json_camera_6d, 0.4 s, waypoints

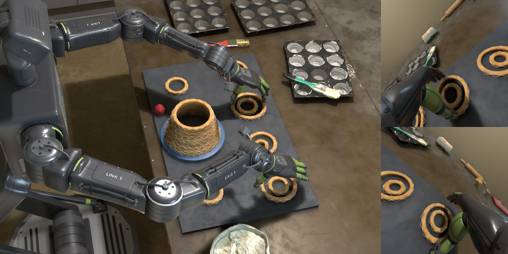R 265 157 1732, 3 63 78, 94 -27 19, 96, tips 15 -24 116, 21 118 116, 4 119 118, -12 119 114, -28 115 94. L 194 -91 1927, 3 63 78, -99 12 -6, 93, tips 15 8 124, 21 -99 125, 4 -101 125, -13 -100 121, -28 -102 104. Base. Camera 2288, 0 -63 -77
{"right": {"position": [0.265, 0.157, 1.732], "rotation": [-0.329, -0.727, 0.602, 0.944, -0.271, 0.188], "gripper": 0.096, "thumb": [0.015, -0.024, 0.116], "index": [0.021, 0.118, 0.116], "middle": [0.004, 0.119, 0.118], "ring": [-0.012, 0.119, 0.114], "little": [-0.028, 0.115, 0.094]}, "left": {"position": [0.194, -0.091, 1.927], "rotation": [0.134, 0.767, -0.628, -0.991, 0.122, -0.062], "gripper": 0.093, "thumb": [0.015, 0.008, 0.124], "index": [0.021, -0.099, 0.125], "middle": [0.004, -0.101, 0.125], "ring": [-0.013, -0.100, 0.121], "little": [-0.028, -0.102, 0.104]}, "base": [0.000, 0.000, 0.000]}

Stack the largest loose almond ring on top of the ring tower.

{"right": {"position": [0.265, 0.157, 1.732], "rotation": [-0.328, -0.727, 0.603, 0.944, -0.271, 0.188], "gripper": 0.096, "thumb": [0.015, -0.026, 0.115], "index": [0.021, 0.118, 0.117], "middle": [0.004, 0.118, 0.118], "ring": [-0.013, 0.119, 0.115], "little": [-0.028, 0.116, 0.094]}, "left": {"position": [0.199, -0.088, 1.932], "rotation": [0.134, 0.763, -0.632, -0.991, 0.122, -0.063], "gripper": 0.096, "thumb": [0.015, 0.029, 0.114], "index": [0.021, -0.121, 0.115], "middle": [0.004, -0.121, 0.117], "ring": [-0.013, -0.123, 0.112], "little": [-0.028, -0.116, 0.093]}, "base": [-0.001, 0.000, 0.000]}
